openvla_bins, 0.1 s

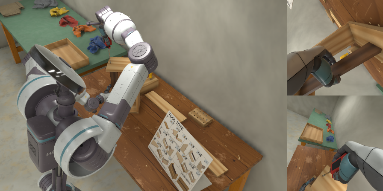R -239 -347 1820, 6 75 66, -16 -64 75, 34, tips 8 30 151, 32 80 153, 8 88 155. L -206 -64 2058, 8 -66 75, -100 -4 7, 43, tips 21 -29 153, 29 -92 154, 6 -92 155. Base. Camera 1500, -1 -75 -66

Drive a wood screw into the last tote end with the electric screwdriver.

128 129 129 128 128 128 41 128 128 128 128 128 128 128 128 128 128 128 128 128 128 128 61 128 128 128 128 128 128 128 128 128 128 128 128
